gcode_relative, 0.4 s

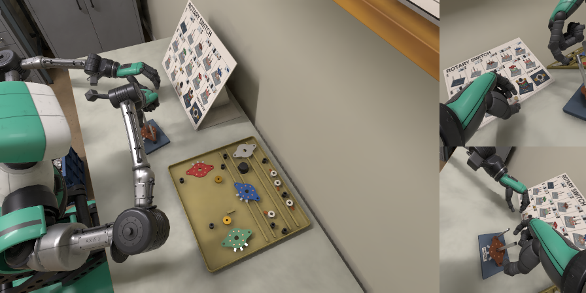R 493 67 117, 0 -1 -100, 50 87 -1, 43, tips 15 7 119, 15 86 120, 6 44 74, -10 40 66, -21 39 60. L 569 224 78, 50 -43 -75, -75 22 -63, 20, tips 15 -30 124, 21 -64 125, 4 -65 125, -12 -65 122, -27 -67 109. Base. Camera 432 -577 806, 27 51 -82, 89 -45 2

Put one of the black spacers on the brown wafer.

T1 G91 G1 X0.2 Y0.0 Z16.7
T2 G91 G1 X0.0 Y0.0 Z0.0 A0.0 B0.0 C0.0 S20.0
